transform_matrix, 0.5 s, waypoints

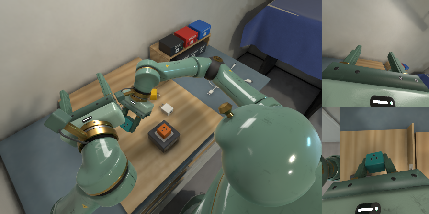R 515 -3 163, 5 54 -84, 100 4 8, 43. L 513 88 437, 89 -45 0, -44 -87 22, 77. Base. Camera 207 201 737, 37 -48 -80, -78 -62 1
right matrix: -0.075 0.996 0.048 0.515 0.842 0.037 0.538 -0.003 0.534 0.081 -0.842 0.163; gripper: 0.043
left matrix: 0.099 -0.436 0.895 0.513 0.202 -0.872 -0.447 0.088 0.974 0.225 0.002 0.437; gripper: 0.077
base: 0.000 0.000 0.000

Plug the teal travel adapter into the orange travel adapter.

right matrix: -0.005 0.996 0.093 0.460 0.506 -0.078 0.859 -0.061 0.863 0.052 -0.503 0.183; gripper: 0.033
left matrix: 0.099 -0.435 0.895 0.512 0.202 -0.872 -0.446 0.088 0.974 0.225 0.002 0.437
